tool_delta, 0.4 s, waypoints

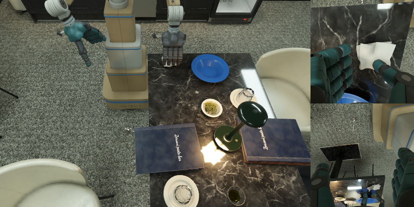R -339 749 799, 37 93 -4, 11 0 99, 156, tips 0 -96 181, 43 93 184, 14 93 184, -14 93 184, -43 93 184. L 114 821 819, 0 99 -16, -3 16 99, 50, tips 0 39 181, 43 -36 183, 14 -36 183, -14 -36 183, -43 -36 183. Camera 1630, 2 86 51, 100 -2 0

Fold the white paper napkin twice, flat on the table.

R500500500t500500500i500500500m500500500r500500500l500500500 L502499502499500500501t500501500i500500500m500500500r500500500l500500500
